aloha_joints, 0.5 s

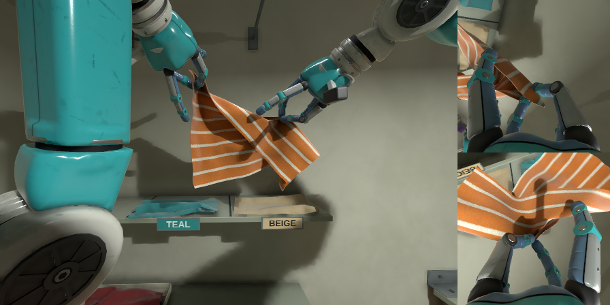R joints 72 56 -42 117 64 -62 37, 524 -101 1410, 66 55 -50, 38 32 86, 0, tips 0 -7 121, 76 0 122, 0 4 119, -76 0 122. L joints 60 -9 -7 127 -14 -112 -89, 491 95 1469, 94 -17 -31, 22 97 11, 0, tips 0 5 120, 75 0 122, 0 -3 119, -81 0 120. Torso joints 674. Base. Head 3 2. Camera 167 5 1339, 100 5 -4, 5 -100 0
[1.039, -0.164, -0.117, 2.214, -0.236, -1.951, -1.552, 0.00, 0.000, 0.005, 0.120, 0.075, 0.000, 0.122, 0.000, -0.003, 0.119, -0.081, 0.000, 0.120, 1.263, 0.985, -0.734, 2.036, 1.123, -1.089, 0.653, 0.00, 0.000, -0.007, 0.121, 0.076, 0.000, 0.122, 0.000, 0.004, 0.119, -0.076, 0.000, 0.122, 0.674, 0.000, 0.000, 0.000, 0.053, 0.037]

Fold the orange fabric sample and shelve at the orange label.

[1.056, -0.144, -0.071, 2.224, -0.121, -1.979, -1.574, 0.00, 0.000, -0.017, 0.102, 0.076, 0.000, 0.122, 0.000, 0.025, 0.092, -0.084, 0.000, 0.117, 1.236, 0.980, -0.727, 1.979, 1.193, -1.007, 0.519, 0.00, 0.000, 0.016, 0.102, 0.076, 0.000, 0.121, 0.000, -0.024, 0.093, -0.076, 0.000, 0.122, 0.674, 0.000, 0.000, 0.000, 0.052, 0.038]
